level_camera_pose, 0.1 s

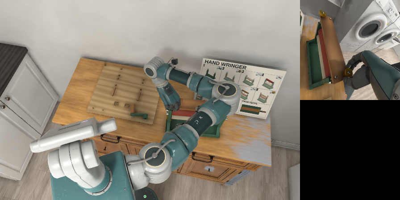R 83 999 528, 0 100 -1, 64 0 -77, 26, tips 15 25 125, 24 65 125, 7 66 126, -10 40 66, -21 39 60. Base. Camera 1256, -2 88 48, 100 2 0
R521750382500600499564500423026t500500500i500500500m500500500r500500500l500500500 B500500500

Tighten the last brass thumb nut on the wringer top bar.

R521750382500600500558500419022t501505499i500498500m500497499
